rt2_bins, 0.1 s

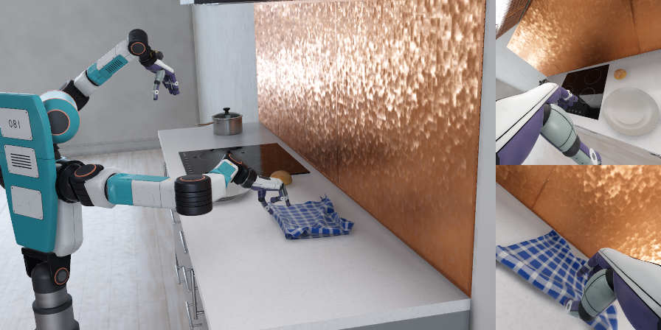R 518 -541 970, 21 -22 -95, 66 -68 31, 26, tips 15 17 122, 15 78 123, 7 36 87, -9 31 78, -19 32 70. L 560 -54 1314, 0 0 -100, -100 0 0, 93, tips 15 10 122, 21 -103 119, 4 -105 123, -13 -106 119, -28 -102 98. Camera -1073 -1524 1615, 79 55 -26, 56 -83 -5

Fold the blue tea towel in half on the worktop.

0 129 127 122 129 130 128 185 128 128 128 128 128 128 128 128 128 128 128 128 128 128 128 128 128 128 128 128 128 0 128 128 128 128 128 128 128 128 128 128 128 128 128 128 128
